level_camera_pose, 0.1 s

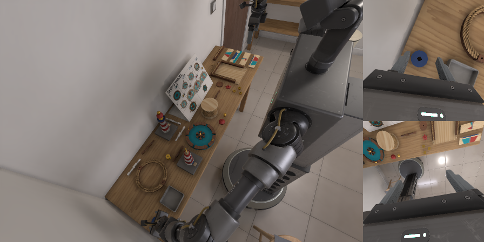R 307 615 909, 0 100 0, 49 0 87, 110. L -293 1056 52, -50 85 18, 34 0 94, 66. Base. Camera 1118, -12 84 53, 99 14 0
R577654477500600500549500587110 L427764263450585518534500594066 B500500500

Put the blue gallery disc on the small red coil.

L427765262450585517533500594070
